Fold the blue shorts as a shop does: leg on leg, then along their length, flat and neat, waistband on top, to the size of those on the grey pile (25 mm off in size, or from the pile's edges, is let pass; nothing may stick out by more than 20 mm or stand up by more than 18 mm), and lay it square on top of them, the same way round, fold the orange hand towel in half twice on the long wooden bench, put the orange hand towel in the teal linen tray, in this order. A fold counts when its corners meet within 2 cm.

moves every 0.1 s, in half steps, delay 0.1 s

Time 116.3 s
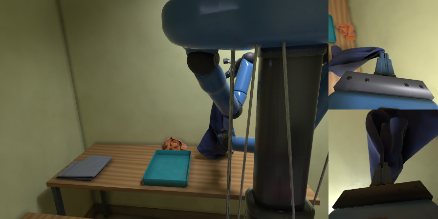C514 R591618562520509598410542514004e624586443 L595534582466547581548434558001e578562491

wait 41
R503498500501500498500
R507498501500500497500
R512498501
R514498501500500497500
R516496500499500494500
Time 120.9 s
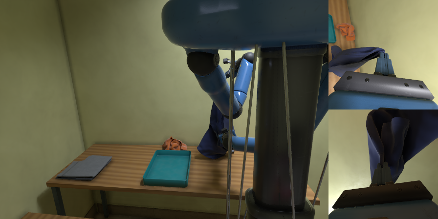C514 R592618562520509598411543514004e625586443 L595534582466547581548434558001e578562491

R513496500
R510498500500500497500
R508498499500498497500
R506498499
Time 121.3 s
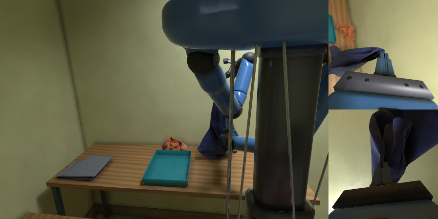C514 R596618562520509598412546514004e626586442 L595534582466547582548434558001e578562491

hold
hold
hold
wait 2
R506498499500500497500 L497498500501500498500
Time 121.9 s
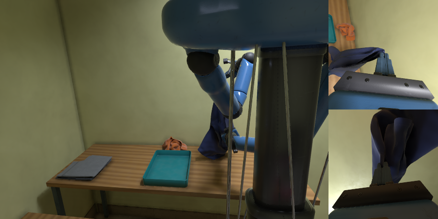C514 R597617562519508598412547513004e627587441 L595534582466547582548434558001e578562491

R513496500498500493500 L496498502502500497500
R527492501496500489500 L493496505504502495500
R540486501495498483500 L491494508503504492500
R549482503495498481500 L487494510506506489500
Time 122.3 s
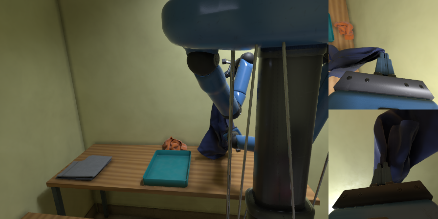C514 R600617562520509598415551512004e628587440 L594533583468547582547432557001e577563491

R553480504494498478500 L485496513507508488500
R553476504493498477500 L485496513507506488500
R553474504493498477500 L486494512507506488500
R552474505494498475500 L487494510507506488500
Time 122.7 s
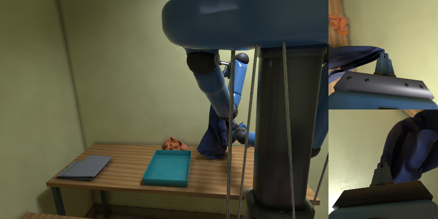C514 R612612564519511597426566507004e633589435 L591533586477545586542425551001e573565492

R553472506494498475500 L489494511507506488500
R553468506493498479500 L489494511506506489500
R552468508492498484500 L487494510506506489500
R548464510492498484500 L488496509504504488500
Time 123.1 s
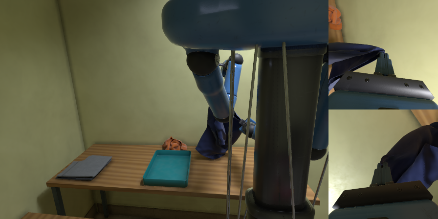C514 R624605565519513597438578502004e637590432 L588532589485543589538419546001e569567492

R547462511492498484500 L489496507503504490500
R544462512492498484500 L488496509505504491500
R545460510492498484500 L489496507505504491500
R543458511492498484500 L491496508505504491500
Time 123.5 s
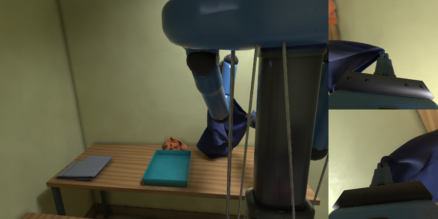C514 R634598568519517597447585496004e638590432 L586531591491542590532415542001e565568493

R540458511494498485500 L491496508506504489500
R537460511493498487500 L493496505505504491500
R530464511494498488500 L492496504503504492500
R522474507496498492500 L495496503502502494500
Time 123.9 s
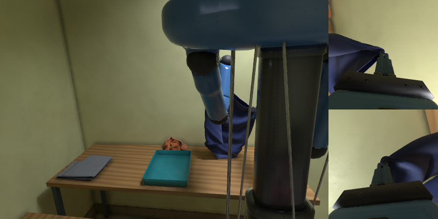C514 R643589571519520596457590490004e639589435 L584531593497540592527412539001e563569493

R515484504498500496500 L497498500
R507492501500500497500
hold
hold
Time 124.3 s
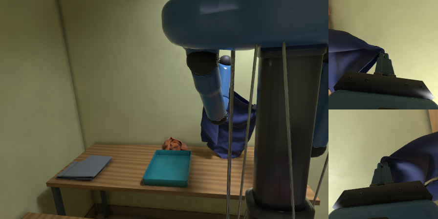C514 R646586572519521596460591489004e640589437 L583531593499539592525411538001e561569493

hold
hold
L500498500
hold
